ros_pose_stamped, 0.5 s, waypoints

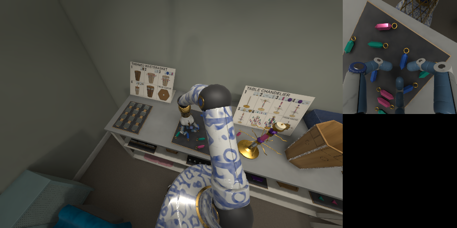R 435 199 886, -17 -28 -94, -8 96 -27, 35, tips 0 -26 132, 22 12 132, -22 12 132. Base. Head 20 52. Camera 11 177 1607, 58 21 -79, 34 -94 0
pose: {position: {x: 0.4351, y: 0.1987, z: 0.8860}, orientation: {x: 0.026, y: -0.985, z: 0.142, w: 0.091}}
gripper: {position: 0.0346}
thumb: {thumb_x: 0.0000, thumb_y: -0.0259, thumb_z: 0.1323}
index: {index_x: 0.0218, index_y: 0.0124, index_z: 0.1321}
middle: {middle_x: -0.0217, middle_y: 0.0121, middle_z: 0.1319}
base: {forward: 0.0000, left: 0.0000, turn_left: 0.000}
head: {pan: 0.348, tilt: 0.908}

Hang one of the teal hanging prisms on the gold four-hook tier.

pose: {position: {x: 0.4128, y: 0.2720, z: 0.8785}, orientation: {x: -0.111, y: -0.994, z: 0.004, w: 0.000}}
gripper: {position: 0.0342}
thumb: {thumb_x: 0.0000, thumb_y: -0.0249, thumb_z: 0.1332}
index: {index_x: 0.0218, index_y: 0.0124, index_z: 0.1331}
middle: {middle_x: -0.0217, middle_y: 0.0131, middle_z: 0.1329}
base: {forward: 0.0000, left: 0.0001, turn_left: 0.000}
